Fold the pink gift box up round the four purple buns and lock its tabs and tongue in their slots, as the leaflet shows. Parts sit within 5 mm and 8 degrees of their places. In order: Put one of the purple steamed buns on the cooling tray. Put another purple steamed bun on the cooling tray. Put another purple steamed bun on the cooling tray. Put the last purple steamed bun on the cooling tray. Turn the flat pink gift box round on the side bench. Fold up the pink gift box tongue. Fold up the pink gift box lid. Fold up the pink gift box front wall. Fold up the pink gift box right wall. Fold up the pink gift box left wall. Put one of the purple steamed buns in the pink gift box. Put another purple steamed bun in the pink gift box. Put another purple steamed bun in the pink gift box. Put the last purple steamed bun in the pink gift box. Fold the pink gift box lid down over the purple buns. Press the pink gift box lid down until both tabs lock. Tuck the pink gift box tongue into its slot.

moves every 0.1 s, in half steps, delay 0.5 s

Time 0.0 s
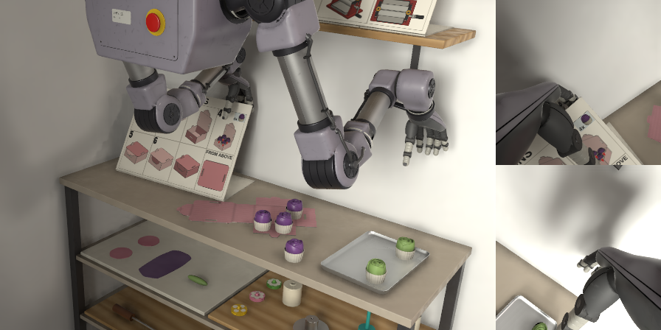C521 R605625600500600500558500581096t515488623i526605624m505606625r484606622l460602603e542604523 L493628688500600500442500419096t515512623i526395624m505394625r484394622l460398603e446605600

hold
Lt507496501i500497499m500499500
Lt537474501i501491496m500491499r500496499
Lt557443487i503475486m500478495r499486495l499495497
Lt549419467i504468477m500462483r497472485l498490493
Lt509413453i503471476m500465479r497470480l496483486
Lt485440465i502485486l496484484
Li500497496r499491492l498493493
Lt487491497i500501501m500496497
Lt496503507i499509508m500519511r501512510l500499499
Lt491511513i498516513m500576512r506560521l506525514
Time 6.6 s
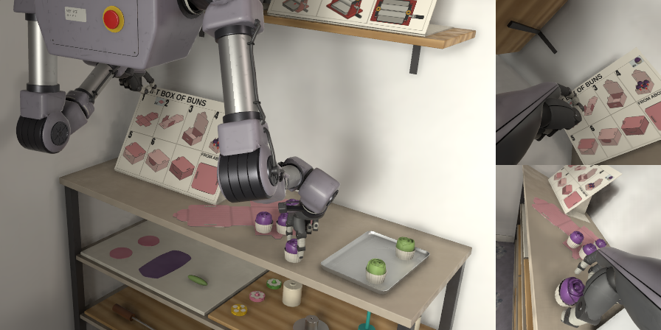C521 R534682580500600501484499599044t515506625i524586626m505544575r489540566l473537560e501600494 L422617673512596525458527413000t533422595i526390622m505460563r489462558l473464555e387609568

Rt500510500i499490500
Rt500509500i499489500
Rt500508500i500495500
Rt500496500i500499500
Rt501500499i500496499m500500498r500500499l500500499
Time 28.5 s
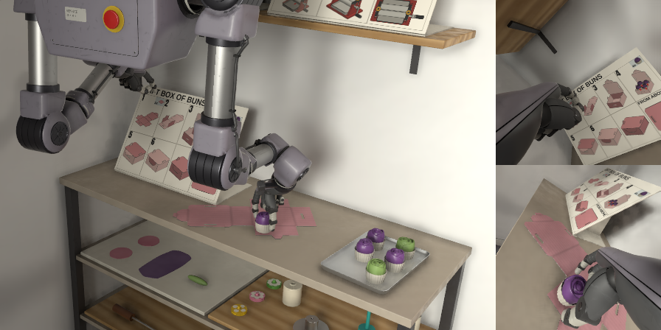C521 R515682616500600500459500591044t515506624i524587625m505544574r489540566l473537559e485610532 L422617672512596525458527413000t533422595i526390622m505460563r489462558l473464555e387609568

Rt500509500i500495500
Rt500497500i500499500
Rt501500500i500496499m500500498r500500498l500500499
Rm500500497r500500497l500500498
Rt500505499i499495499m500500497r500500497l500500497
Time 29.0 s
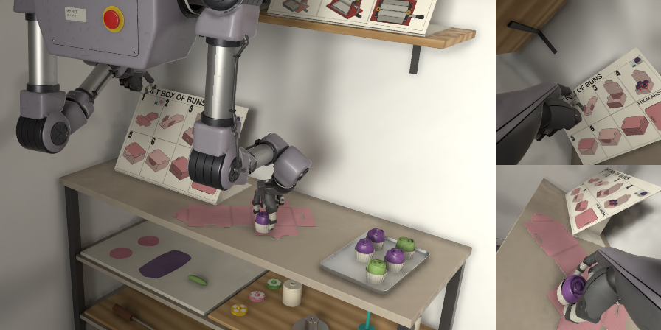C521 R515682616500600501459500591029t515515624i523575626m505544574r489540566l473537559e485610532 L422617672512596525458527413000t533422595i526390622m505460563r489462558l473464555e387609568

Rm500500497r500500497
Rr500501498l500501498
Rm500500498
R502494497t501504500r500501499l500501499
R511466489500502500500
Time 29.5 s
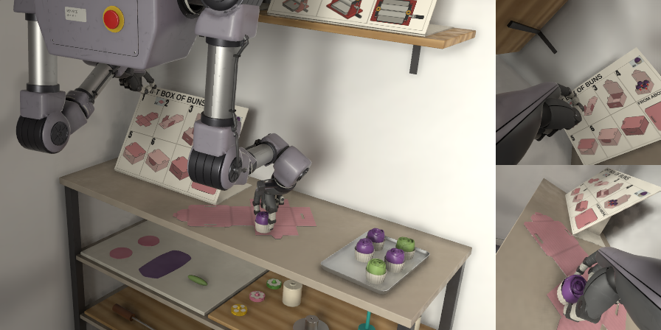C521 R515682616500600501459500591029t515514625i523573625m505544571r489540563l473537557e485610532 L422617672512596525458527413000t533422595i526390622m505460563r489462558l473464555e387609568

R527442475500504500500
R550454453500506500500
R571478433500510500500
R580492425499512502500
R578494427500512500500
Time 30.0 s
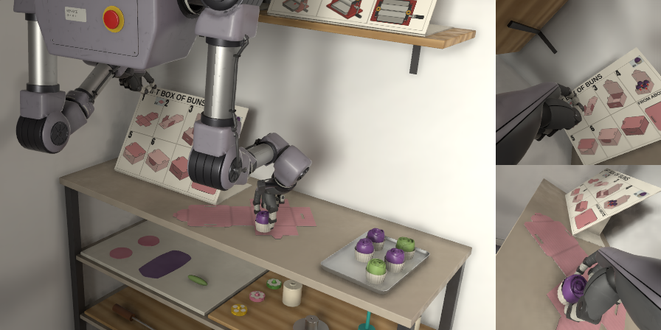C521 R516680616500600500459500591029t515514624i523574625m505544568r488541561l473539555e485610532 L422617673512596525458527413000t533422595i526390622m505460563r489462558l473464555e387609568

R574494429500512500500
R575494427502510501500
R577494426500510500500
R578494424500512500500
R574494426500512500500
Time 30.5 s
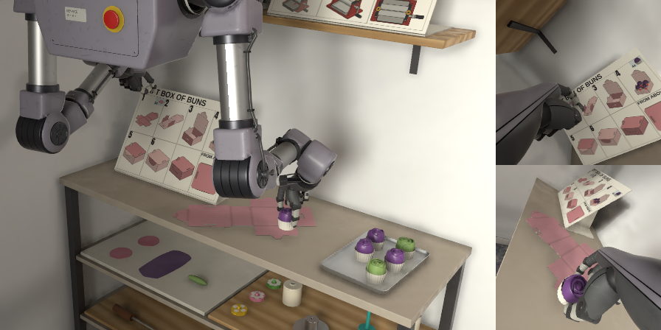C521 R534672599501600500468500595029t515514624i523574625m505544568r488541561l473539555e502606510 L422617672512596524458527413000t533422595i526390622m505460563r489462558l473464555e386609568

R573496427500512500500
R564516438500510500500
R555542447500508500500
R532556469
R511556489t501503500i500497500
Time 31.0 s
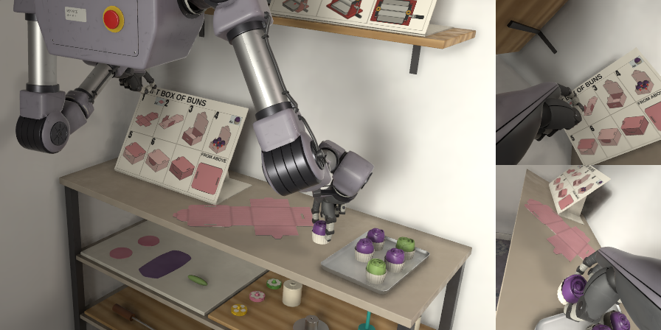C521 R555670578500600500478500598029t515514624i523574625m505544568r488541561l473539555e525589491 L422617672512596524458527413000t533422595i526390622m505460563r489462558l473464555e386609568

R498536499t500501500i500499500
Rt500499500i500501500
R501502498
Rt500499500i500501500
R499500502t500498500i500501500
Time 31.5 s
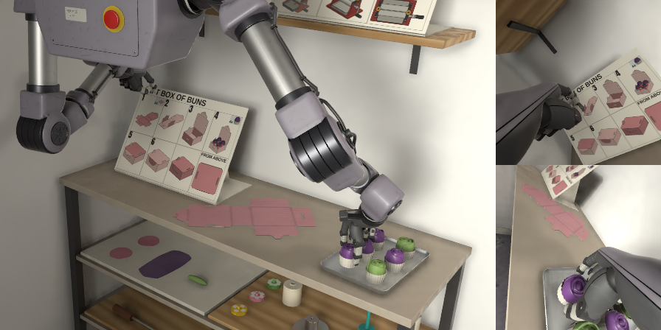C521 R566680567500600501484499599029t515514624i523574625m505544568r488541561l473539555e531586491 L422617672512596525458527413000t533422595i526390622m505460563r489462558l473464555e387609568

Rt500497500i500503500
Rt500495500i501507500m500500502r500499502l500500501
Rt500497500m500500504r500499503l500499503
Rt500499500m500500504r500499504l500499503
Rt500501500m500500503l500499503
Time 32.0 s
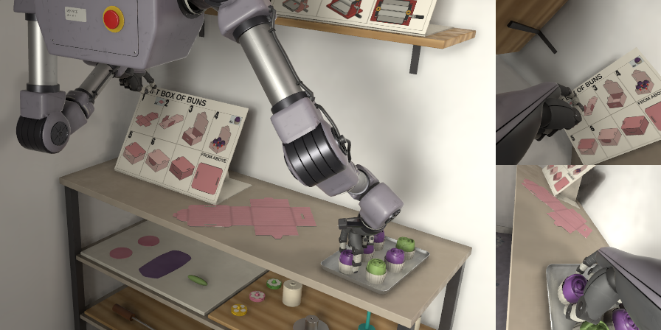C521 R566682567500600501484499599031t515513624i523575625m505544568r488541561l473539555e530588492 L422617672512596525458527413000t533422595i526390622m505460563r489462558l473464555e387609568

Ri500501500m500500502r500500502
hold
Rm500500501r500500501
hold
R500496500m500500501
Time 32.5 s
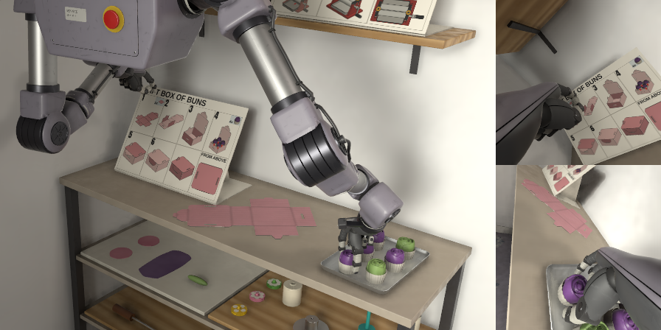C521 R566682567500600501484499599038t515510624i524582625m505544573r489540565l473537559e530588492 L422617672512596525458527413000t533422595i526390622m505460563r489462558l473464555e387609568

R500470500
R500440500
R501426498
R500430500
R497458500
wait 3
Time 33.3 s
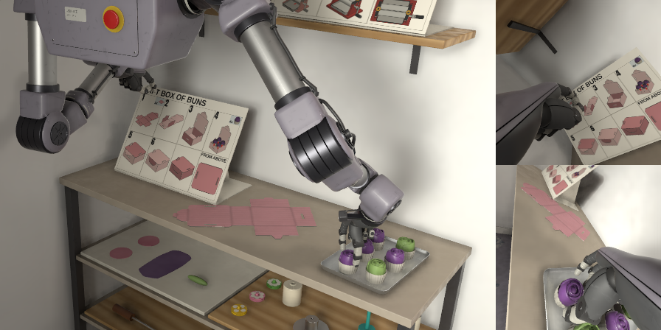C521 R566673567501600500484500599038t515510624i524582625m505543574r489540566l473537559e535579486 L422617672512596525458527413000t533422595i526390622m505460563r489462558l473464555e386609568

hold
Rt516506501i501510499m500500505r500500501
Rt543530494i503529495m500511531r500499516l500500506
Rt553554477i505544485m500554550r499525548l499509530
Rt535570460i505547473m500597528r494577546l491546544
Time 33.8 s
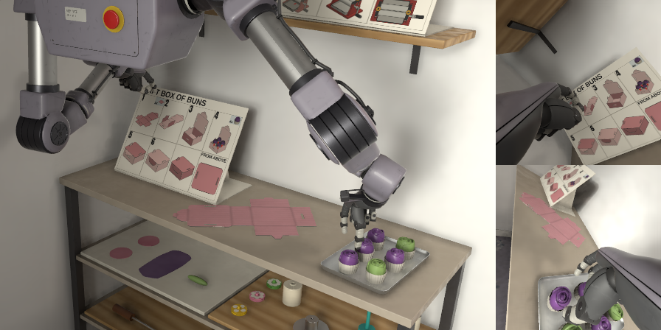C521 R566666567500600501484499599038t515510624i524582625m505543574r489540566l473537559e539573483 L422617672512596525458527413000t533422595i526390622m505460563r489462558l473464555e387609568

Rt498566457i503527481m500595493r492597516l485575524
Rt484541473i501511490m500556476r493573486l486569497
Rt488516490i501505495m500511492l492536485
R500500500t493503500i500500501m500491507r499510491
Rt494494509i499489510m500444521r502479513l501497502
